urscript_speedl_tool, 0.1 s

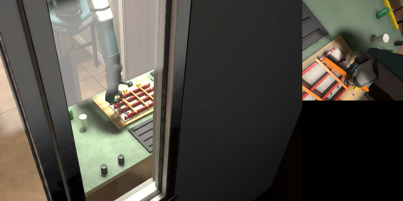R -150 1176 1350, 35 76 54, -64 62 -46, 3, tips 13 28 126, 21 45 118, 5 47 119. Base. Camera 1257, 1 66 75, 100 -1 0

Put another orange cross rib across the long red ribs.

speedl(in_tool([0.025, 0.093, 0.052, 0.03, 0.15, 0.29]), a=5)
rq_move(255)
set_thumb([0.000, 0.000, 0.000])
set_index([0.000, 0.000, 0.000])
set_middle([0.000, 0.000, 0.000])
set_base([0.000, 0.000, 0.00])
